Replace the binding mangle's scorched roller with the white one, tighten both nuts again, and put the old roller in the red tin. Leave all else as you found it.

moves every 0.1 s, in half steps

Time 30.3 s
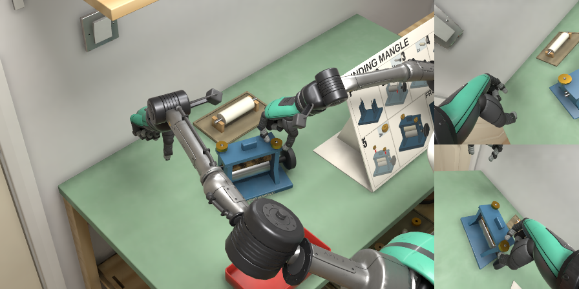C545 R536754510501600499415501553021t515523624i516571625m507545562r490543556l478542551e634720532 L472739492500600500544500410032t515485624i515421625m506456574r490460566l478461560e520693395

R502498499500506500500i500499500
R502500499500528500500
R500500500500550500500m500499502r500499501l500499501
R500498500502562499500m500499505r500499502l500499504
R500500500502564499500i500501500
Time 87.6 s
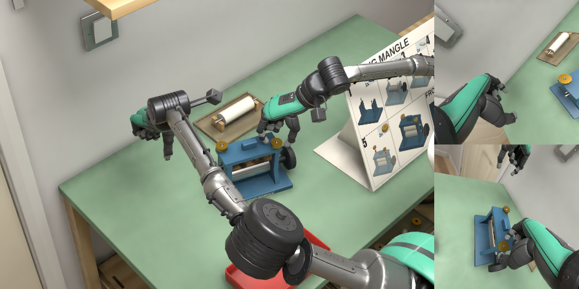C545 R535753510500600500402500522020t515522624i515571625m506543574r490540566l479539559e638719534 L472739492500600500544500410032t515485624i515421625m506456574r490460566l478461560e520693395

R502498499500552500500
R502498499500562500500
R499498498502564499500
R499500498502564499500
R499500498502564499500
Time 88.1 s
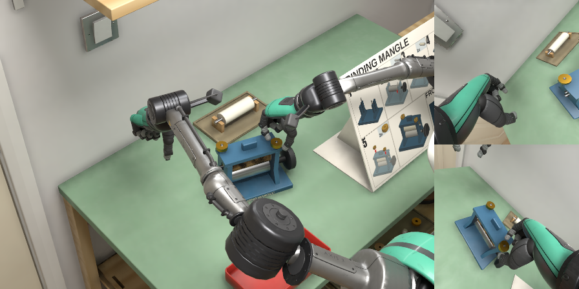C545 R536753510500600500427500568020t515522624i515571625m506543574r490540566l479539559e631715530 L472739492500600500544500410032t515485624i515421625m506456574r490460566l478461560e520693395

R500500500500564500500
R500498500502564499500
R500498500502556499500
R501498497502532499500
R502500499
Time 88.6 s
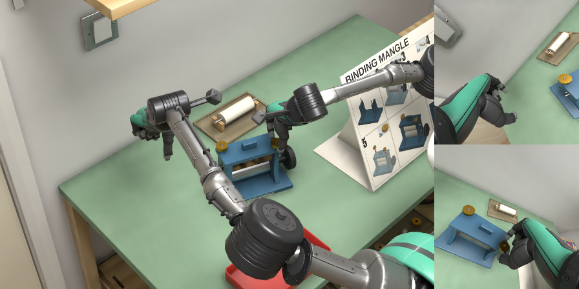C545 R535753510500600500467500594020t515522624i515571625m506543574r490540566l479539559e621712523 L472739492500600500544500410032t515485624i515421625m506456574r490460566l478461560e520693395

hold
hold
hold
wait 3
Rt500504500i499498500
Rt500505500i499497500
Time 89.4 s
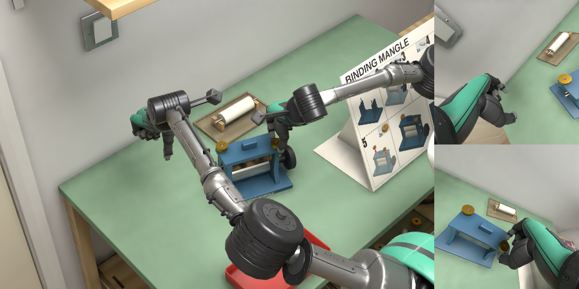C545 R536753510501600500468500595020t515522624i515571625m506543574r490540566l479539559e621712523 L472739492500600500544500410032t515485624i515421625m506456574r490460566l478461560e520693395

Rt500505500i500496500
Rt500505500i500496500
Rt500504500i500496500
Rt500499500i500496500
Ri500496500
